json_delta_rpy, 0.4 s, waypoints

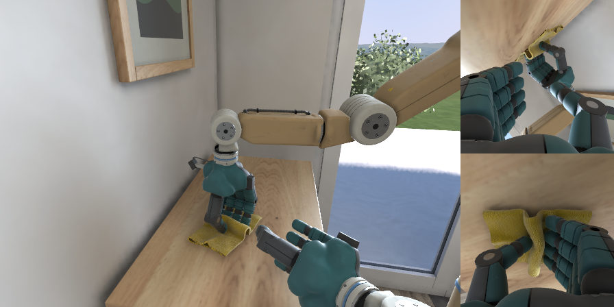R 640 -118 981, 0 -1 -100, -34 -94 1, 21, tips 0 -23 178, 43 24 182, 14 24 182, -14 24 182, -43 24 182. L 497 22 1053, 57 -79 -21, 74 39 56, 49, tips 0 39 180, 43 -36 184, 14 -36 184, -14 -36 184, -43 -36 184. Camera 506 472 1423, 19 -91 -38, -98 -20 0

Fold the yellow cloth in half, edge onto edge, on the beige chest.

{"right": {"position": {"x": -0.9, "y": -0.7, "z": -1.0}, "rotation": {"roll": 0.1, "pitch": 0.1, "yaw": 0.0}, "grip": 0.07, "thumb": {"thumb_x": 0.0, "thumb_y": 5.1, "thumb_z": -1.0}, "index": {"index_x": 0.0, "index_y": -5.0, "index_z": 0.0}, "middle": {"middle_x": 0.0, "middle_y": -5.0, "middle_z": 0.0}, "ring": {"ring_x": 0.0, "ring_y": -5.0, "ring_z": 0.0}, "little": {"little_x": 0.0, "little_y": -5.0, "little_z": 0.0}}, "left": {"position": {"x": 0.1, "y": 0.1, "z": -0.1}, "thumb": {"thumb_x": 0.0, "thumb_y": 0.7, "thumb_z": 0.0}, "index": {"index_x": 0.0, "index_y": -0.1, "index_z": -0.1}, "middle": {"middle_x": 0.0, "middle_y": -0.1, "middle_z": -0.1}, "ring": {"ring_x": 0.0, "ring_y": -0.1, "ring_z": -0.1}, "little": {"little_x": 0.0, "little_y": -0.1, "little_z": -0.1}}}
